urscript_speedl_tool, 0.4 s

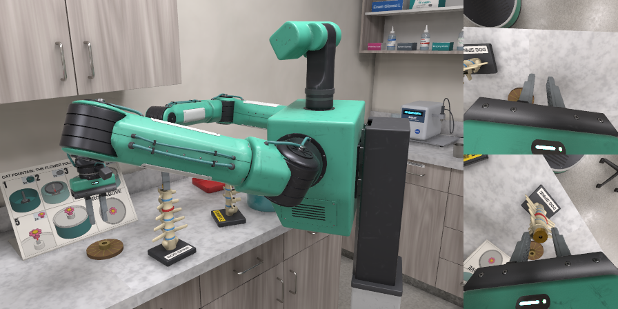R -217 431 1164, 1 100 -1, 22 -1 -97, 39. L -382 467 1001, 5 100 -7, -84 0 -55, 22. Base. Camera 679, -1 28 96, 100 3 0

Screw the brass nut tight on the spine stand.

speedl(in_tool([0.000, -0.001, 0.001, 0.01, 0.01, -1.15]), a=5) # right
rq_move(164) # right
speedl(in_tool([0.000, 0.000, 0.000, 0.00, 0.00, 0.00]), a=5) # left
rq_move(204) # left
set_base([0.000, 0.000, 0.000])
